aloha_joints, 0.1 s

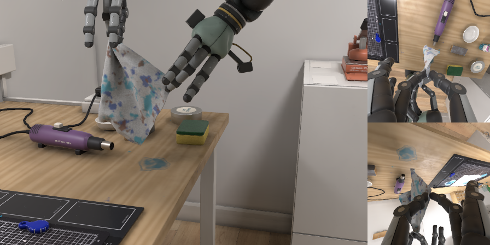R joints 59 8 -94 108 -37 -37 2, 348 248 180, 14 69 -71, -93 34 15, 0, tips 0 -8 147, 23 84 143, 0 9 147, -23 77 145. L joints 116 59 -123 121 -75 6 -73, 442 318 265, 0 0 -100, 75 -66 0, 0, tips 0 9 145, 23 -77 145, 0 -6 148, -23 -78 145. Torso joints 807. Camera -371 639 366, 82 -48 -31, -50 -86 -1
[2.033, 1.034, -2.142, 2.107, -1.314, 0.113, -1.272, 0.00, 0.000, 0.009, 0.145, 0.023, -0.077, 0.145, 0.000, -0.006, 0.148, -0.023, -0.078, 0.145, 1.033, 0.146, -1.637, 1.880, -0.643, -0.646, 0.027, 0.00, 0.000, -0.008, 0.147, 0.023, 0.084, 0.143, 0.000, 0.009, 0.147, -0.023, 0.077, 0.145, 0.807]

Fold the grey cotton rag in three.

[2.017, 1.014, -2.144, 2.090, -1.302, 0.101, -1.285, 0.00, 0.000, -0.015, 0.132, 0.023, -0.077, 0.145, 0.000, 0.031, 0.123, -0.023, -0.078, 0.145, 1.054, 0.117, -1.602, 1.884, -0.783, -0.676, 0.169, 0.00, 0.000, 0.018, 0.132, 0.023, 0.089, 0.140, 0.000, -0.027, 0.125, -0.023, 0.078, 0.145, 0.807]
